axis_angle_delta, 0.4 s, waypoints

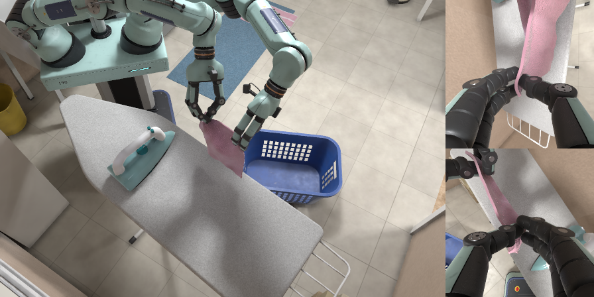R 630 328 1125, 56 -12 -82, 3 -99 17, 0, tips 0 -5 176, 15 4 177, -15 13 178. L 745 414 1118, 28 -52 -80, -53 61 -59, 0, tips 0 8 177, 15 -8 179, -15 -7 178. Camera 1287 215 2030, -50 13 -86, 24 97 1

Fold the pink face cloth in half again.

right position: 0.0 0.1 -0.2; rotation: 0.48 0.77 0.42 0.4; gripper: 0.0; thumb: 0.0 1.8 -0.9; index: 0.0 -1.5 -0.7; middle: 0.0 -1.6 -0.7
left position: 0.0 0.0 0.1; rotation: 0.67 -0.50 -0.54 0.9; gripper: 0.0; thumb: 0.0 -2.2 -1.2; index: 0.0 1.8 -0.8; middle: 0.0 1.6 -0.8
